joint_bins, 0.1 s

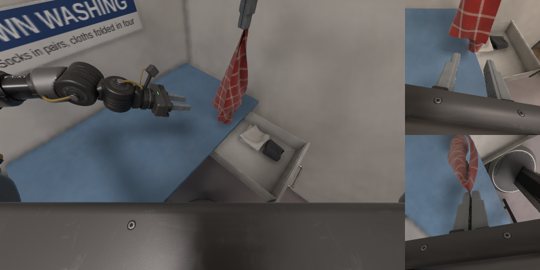R joints 148 -2 -134 74 -70 68 31, 523 -102 1290, 0 0 -100, -84 -54 0, 2. L joints 93 48 -98 131 -24 -16 -83, 486 64 1062, 36 -79 -50, -91 -42 0, 37. Torso joints 733. Base. Head 0 57. Camera 118 -1 1416, 54 0 -84, 0 -100 0

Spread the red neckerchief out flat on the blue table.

129 129 130 130 127 127 129 7 129 128 128 130 127 126 129 86 128 128 128 139 128 128
